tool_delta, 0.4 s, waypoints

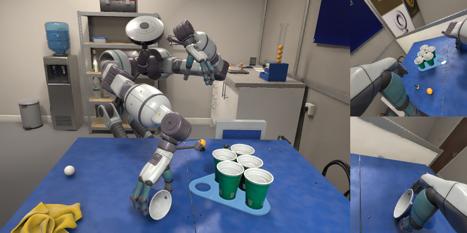R -49 532 670, 3 100 -2, -71 0 -70, 78, tips 21 9 153, 30 108 155, 6 105 155. L 112 232 1211, 0 100 0, -72 0 69, 119, tips 21 14 152, 30 -130 154, 6 -130 154. Camera 579, 1 33 94, 100 -2 0

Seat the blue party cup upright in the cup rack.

R501499472500500500482t501509500i500495500m500497499 L500500500
